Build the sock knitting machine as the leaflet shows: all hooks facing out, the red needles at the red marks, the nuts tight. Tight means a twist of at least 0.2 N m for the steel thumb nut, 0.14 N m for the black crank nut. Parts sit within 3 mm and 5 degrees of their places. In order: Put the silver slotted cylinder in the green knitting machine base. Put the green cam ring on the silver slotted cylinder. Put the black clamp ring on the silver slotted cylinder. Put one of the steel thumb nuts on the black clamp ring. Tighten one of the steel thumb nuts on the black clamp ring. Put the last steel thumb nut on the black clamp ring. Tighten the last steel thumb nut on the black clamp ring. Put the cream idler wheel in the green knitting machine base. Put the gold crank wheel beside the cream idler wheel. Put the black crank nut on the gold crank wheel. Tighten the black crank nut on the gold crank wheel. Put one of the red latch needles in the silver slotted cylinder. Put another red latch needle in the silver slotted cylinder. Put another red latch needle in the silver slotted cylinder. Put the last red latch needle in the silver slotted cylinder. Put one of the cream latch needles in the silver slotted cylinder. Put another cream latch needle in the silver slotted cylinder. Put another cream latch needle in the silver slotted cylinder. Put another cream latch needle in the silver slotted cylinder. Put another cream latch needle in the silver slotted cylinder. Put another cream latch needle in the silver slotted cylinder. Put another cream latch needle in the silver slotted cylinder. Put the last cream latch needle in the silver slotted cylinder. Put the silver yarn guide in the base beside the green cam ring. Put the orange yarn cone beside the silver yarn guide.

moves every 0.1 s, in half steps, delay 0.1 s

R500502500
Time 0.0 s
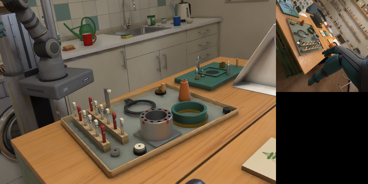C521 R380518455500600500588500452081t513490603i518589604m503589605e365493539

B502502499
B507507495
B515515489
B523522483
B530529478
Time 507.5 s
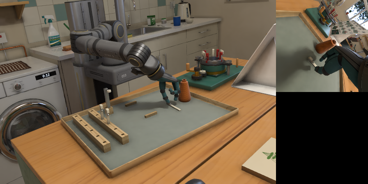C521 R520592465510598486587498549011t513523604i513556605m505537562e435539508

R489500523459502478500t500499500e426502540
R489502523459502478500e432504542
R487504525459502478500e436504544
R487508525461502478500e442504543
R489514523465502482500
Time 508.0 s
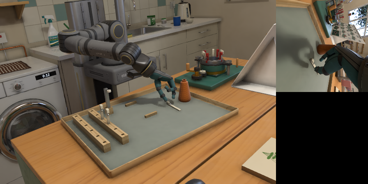C521 R518591469523588459588500548012t512522605i513557605m505537562e421539516

R491520517473502485500
R495518512483502491500
hold
R500506502496500498500
hold
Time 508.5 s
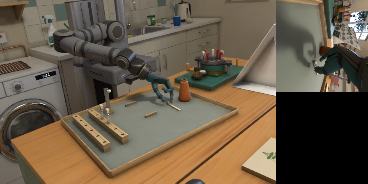C521 R517593472530577444589500546012t512522605i513557605m505537562e414539521

hold
hold
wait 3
R498510502502496500500
R496516502502492500500
R496522502
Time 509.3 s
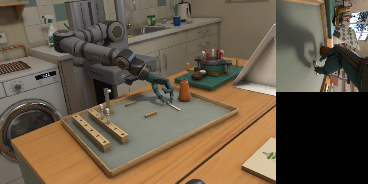C521 R517594472530577444588500547012t512522605i513557605m505537562e414539521

R498522502e498528504
Re500518502
R500510502
R500506500
hold
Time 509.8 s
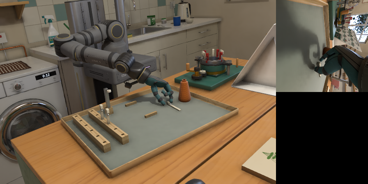C521 R516597472532577445587500550012t512522605i513557605m505537562e414544522

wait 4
R502502498t500503500i499498500
Rt500505500i499496500
Rt500505500i500496500
Rt500505500i500495500
Rt500505500i500495500m500499501
Rt500505500i500495500
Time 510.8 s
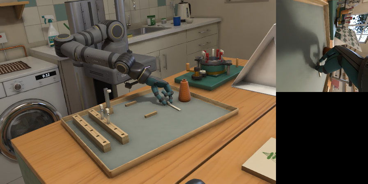C521 R517597472532577445587500550005t513527605i513553605m505537562e414544522

Rt500505500i501495500
Rt500505500i501495500
Rt500503499i500497499m500500499
Rt501507497i501493497m500500498
Rt501509496i501490496m500500497
